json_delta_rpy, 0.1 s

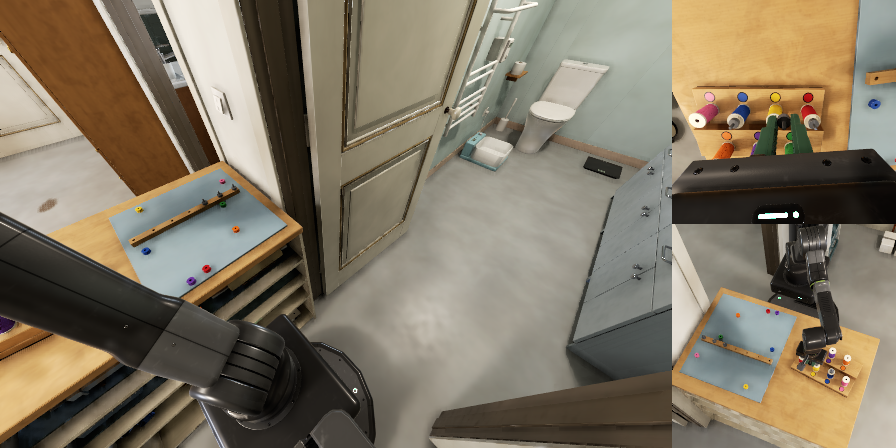R 610 262 145, 0 0 -100, -4 -100 0, 17. Base. Head -45 48. Camera -112 -54 576, 47 -47 -74, -71 -71 0

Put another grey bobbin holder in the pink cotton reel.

{"arm": {"position": {"x": -2.7, "y": 22.8, "z": 0.3}, "grip": 0.00}}
